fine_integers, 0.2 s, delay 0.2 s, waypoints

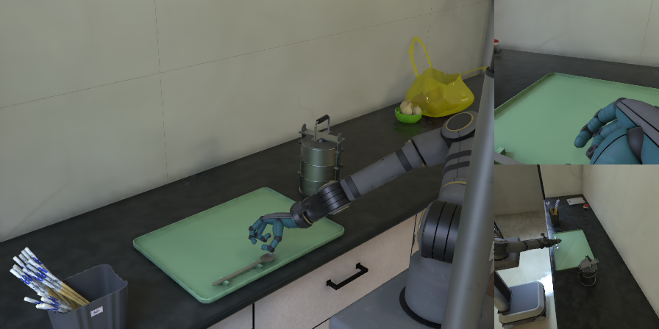R 486 86 55, 0 69 -73, 100 -1 0, 12, tips 14 22 91, 14 55 92, 5 36 62. Base. Camera -385 852 819, 69 -58 -43, -65 -76 -1
48595,8639,5544,-17839,-17730,-7089,1162,1397,2151,9053,1443,5520,9170,513,3624,6230,0,0,0

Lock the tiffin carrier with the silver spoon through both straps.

48345,9529,4829,-17706,-17657,-7241,911,1404,2371,9056,1397,5580,9200,474,3668,6254,-38,55,-3
